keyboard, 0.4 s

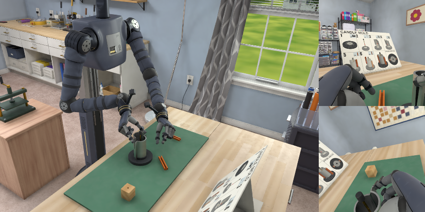R -77 684 1004, 71 54 -46, -53 -2 -85, 53, tips 15 2 125, 15 95 127, 6 45 63, -10 43 56, -22 42 51. L 28 740 1042, -26 62 -74, -63 48 61, 14, tips 15 -26 124, 15 -67 126, 6 -44 74, -10 -40 66, -21 -39 60. Base. Camera 814, 1 47 89, 100 -3 0

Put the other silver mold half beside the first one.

R> a1 f5 w1 x15
